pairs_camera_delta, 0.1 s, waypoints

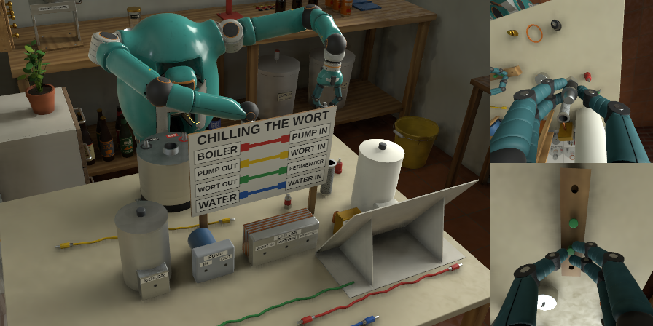R 4 24 1881, -3 84 55, -48 -49 73, 2, tips 0 -13 145, 12 9 147, -12 3 145. L 290 -200 1882, -8 88 48, 98 -1 18, 11, tips 0 15 145, 12 -15 147, -12 -12 146. Base. Camera 1877, 2 -84 -55

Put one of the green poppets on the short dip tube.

R: position x=+1 y=+1 z=+1 rotation rx=+0.4 ry=+0.0 rz=+0.0 grip=-2 thumb thumb_x=+0 thumb_y=+2 thumb_z=-2 index index_x=+0 index_y=-4 index_z=-2 middle middle_x=+0 middle_y=+0 middle_z=+0 | L: position x=+0 y=-1 z=+0 grip=-11 thumb thumb_x=+0 thumb_y=-12 thumb_z=-5 index index_x=+0 index_y=+12 index_z=-5 middle middle_x=+0 middle_y=+6 middle_z=-2 | base forward=+0 left=+0 turn_left=+0.0
